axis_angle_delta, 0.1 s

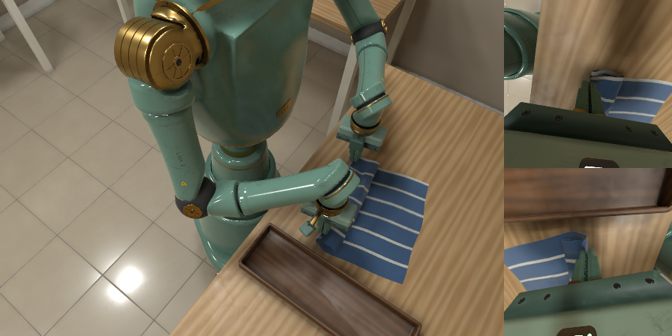R 368 -134 38, 5 1 -100, -98 -17 -6, 2. L 325 98 38, 6 1 -100, 98 17 6, 2. Base. Camera 452 -533 878, -33 43 -84, 80 60 0

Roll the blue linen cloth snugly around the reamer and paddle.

right position: 0.7 0.1 1.2; rotation: -0.06 1.00 0.00 1.8; gripper: 0.4
left position: 0.9 0.2 1.1; rotation: -0.06 1.00 0.00 1.8; gripper: 0.3
base: 0.0 0.0 0.0
